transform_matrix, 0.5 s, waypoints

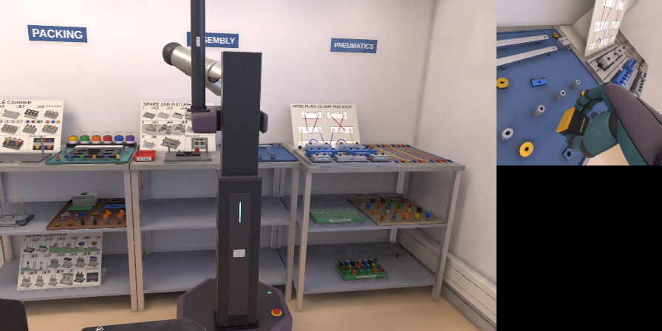R 467 -105 124, 0 1 -100, 36 -93 -1, 35, tips 15 22 124, 24 71 125, 7 71 125, -10 42 56, -22 41 51. Base. Camera -1489 186 472, 96 -15 -25, -15 -99 3
matrix: 0.933 0.361 0.000 0.467 0.361 -0.933 0.009 -0.105 0.003 -0.008 -1.000 0.124; gripper: 0.035; thumb: 0.015 0.022 0.124; index: 0.024 0.071 0.125; middle: 0.007 0.071 0.125; ring: -0.010 0.042 0.056; little: -0.022 0.041 0.051
base: 0.000 0.000 0.000

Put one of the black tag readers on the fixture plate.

matrix: 0.580 0.815 -0.004 0.475 0.815 -0.580 0.001 -0.052 -0.002 -0.004 -1.000 0.132; gripper: 0.020; thumb: 0.016 0.041 0.119; index: 0.023 0.061 0.123; middle: 0.006 0.062 0.122; little: -0.021 0.041 0.051
